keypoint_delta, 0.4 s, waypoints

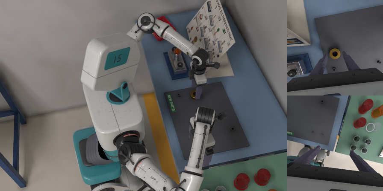R 173 1252 631, 0 100 0, 32 0 -95, 128. L 209 1385 1032, 0 100 0, 18 0 -98, 64. Base. Camera 1425, -4 81 59, 100 4 0

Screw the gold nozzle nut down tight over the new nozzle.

R500500500 L499525501 B500500500
